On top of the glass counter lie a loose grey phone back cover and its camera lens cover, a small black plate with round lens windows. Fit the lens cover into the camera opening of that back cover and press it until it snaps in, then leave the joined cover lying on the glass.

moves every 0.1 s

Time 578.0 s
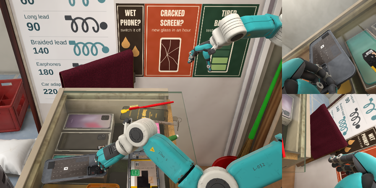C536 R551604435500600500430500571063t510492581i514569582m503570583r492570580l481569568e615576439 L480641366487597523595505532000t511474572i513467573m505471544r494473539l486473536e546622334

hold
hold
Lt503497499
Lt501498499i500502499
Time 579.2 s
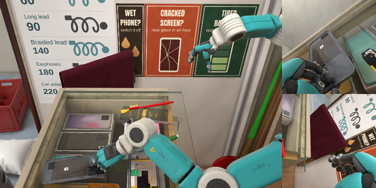C536 R551604435500600500430500571063t510492581i514569582m503570583r492570580l481569568e615576439 L481641366487597523595505532005t511480572i511458573m505471548r494473543l486474539e546622334

L501492499500500499500r500500501l500500501
L498491496501500498500
L494494492501500498500
L490496488501500498500
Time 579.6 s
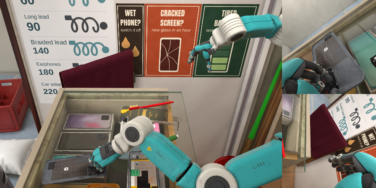C536 R551604435500600500430500571063t510492581i514569582m503570583r492570580l481569568e615576439 L478638364490597524595502532005t511480572i511458573m505471548r494473543l486474539e545620335

L488498486501500498500
L491499489
L498499495
hold
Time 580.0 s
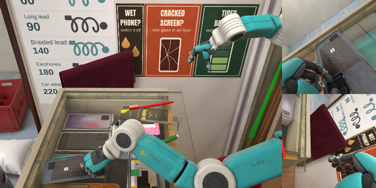C536 R551604435500600500430500571063t510492581i514569582m503570583r492570580l481569568e615576439 L475638361491597525595500532005t511480572i511458573m505471548r494473543l486474539e543617336

hold
Lt501503500i500498500
L502500500t499513501i498488500
L502502499500500499500i499488500
L502503499t499509500
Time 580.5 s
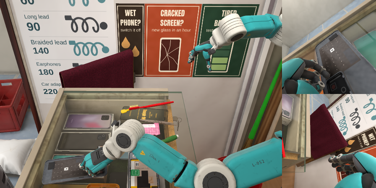C536 R551604435500600500430500571063t510492581i514569582m503570583r492570580l481569568e615576439 L475639361492597525595500532019t510489573i510449573m505471549r494473543l486474539e543617336

L503503499t500503499
L503503499t500501499
L503503499
L502503500
